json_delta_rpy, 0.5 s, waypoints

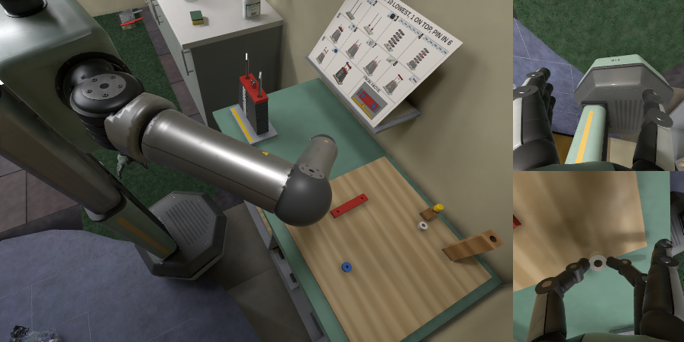R 412 -460 875, 0 0 -100, -84 54 0, 22, tips 0 -21 145, 23 85 143, 0 18 146, -23 89 140. L -22 363 471, -17 -12 -98, 96 -25 -13, 126, tips 0 76 145, 23 -74 147, 0 -74 147, -23 -74 147. Base. Camera 37 -636 1701, 34 38 -86, 76 -65 2

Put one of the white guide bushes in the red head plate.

{"right": {"position": {"x": 7.4, "y": 85.7, "z": 80.0}, "rotation": {"roll": 0.0, "pitch": 0.1, "yaw": 7.4}, "grip": 0.05, "thumb": {"thumb_x": 0.0, "thumb_y": 8.0, "thumb_z": -2.9}, "index": {"index_x": 0.0, "index_y": 5.4, "index_z": -3.4}, "middle": {"middle_x": 0.0, "middle_y": -12.8, "middle_z": -4.6}, "ring": {"ring_x": 0.0, "ring_y": -6.4, "ring_z": 3.5}}, "left": {"position": {"x": -0.4, "y": 0.2, "z": -0.1}, "rotation": {"roll": 0.0, "pitch": 0.2, "yaw": -0.1}}, "base": {"forward": 0.0, "left": 0.1, "turn_left": 0.0}}
